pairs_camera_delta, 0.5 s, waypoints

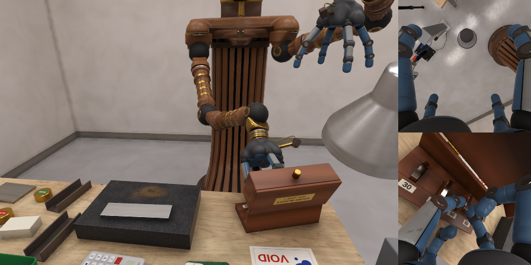R 194 187 670, 0 88 -47, -99 -7 -12, 4, tips 0 -11 179, 34 0 132, -1 13 181, -34 0 132. L 436 -228 771, 2 93 38, -99 -3 14, 195, tips 0 110 179, 110 0 179, 0 -110 179, -110 0 179. Camera 484, -3 -93 -37

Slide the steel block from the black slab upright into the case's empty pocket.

R: position x=+0 y=+0 z=+1 rotation rx=-0.2 ry=+0.0 rz=+0.1 grip=+6 thumb thumb_x=+0 thumb_y=-4 thumb_z=+0 index index_x=+0 index_y=+0 index_z=+0 middle middle_x=+0 middle_y=+3 middle_z=+0 ring ring_x=+0 ring_y=+0 ring_z=+0 | L: position x=+0 y=+0 z=+0 rotation rx=-0.1 ry=+0.0 rz=+0.0
